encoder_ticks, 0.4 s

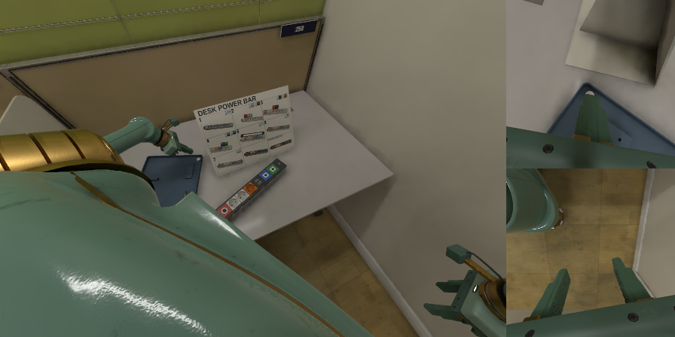R joints 36 67 -52 122 96 -104 7, 346 -319 923, 0 0 -100, 96 -26 0, 58. L joints -24 55 19 77 111 -61 -50, 328 576 831, 49 -25 -83, -45 -89 0, 0. Torso joints 398. Base. Head 37 56. Camera 103 43 1423, 45 34 -83, 60 -80 0
2457,2805,1457,3440,3145,861,2131,58,1770,2671,2261,2925,3311,1356,1484,0,398,0,0,2048,2471,2681

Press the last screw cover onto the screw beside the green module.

2457,2806,1457,3440,3145,861,2131,58,1834,2645,2210,2877,3290,1365,1457,0,398,0,0,2048,2471,2681
